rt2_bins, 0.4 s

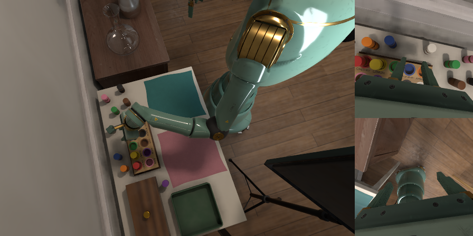R 391 -128 961, 0 0 -100, 0 -100 0, 110. L 368 602 917, 35 36 -87, 70 -71 -1, 39. Base. Camera 81 637 1738, 13 -25 -96, -88 -48 0

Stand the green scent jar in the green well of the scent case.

0 128 128 128 128 128 128 0 179 93 128 128 128 128 154 128 128 128
